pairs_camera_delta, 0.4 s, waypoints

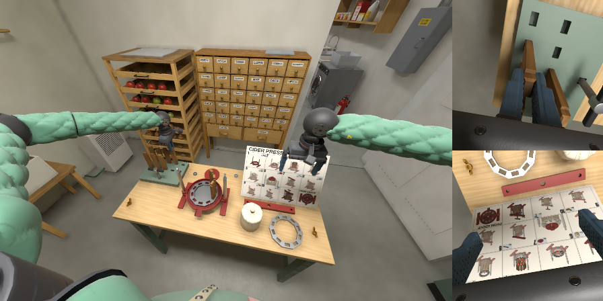R 274 75 580, 0 74 67, -99 -11 13, 110. L -343 -12 947, 0 74 67, -19 66 -73, 11. Camera 798, 0 -74 -67

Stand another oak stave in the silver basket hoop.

R: position x=+0 y=+0 z=+0 rotation rx=+0.1 ry=+0.0 rz=+0.0 | L: position x=+15 y=-95 z=-111 rotation rx=+0.3 ry=+18.9 rz=+17.5 grip=-11
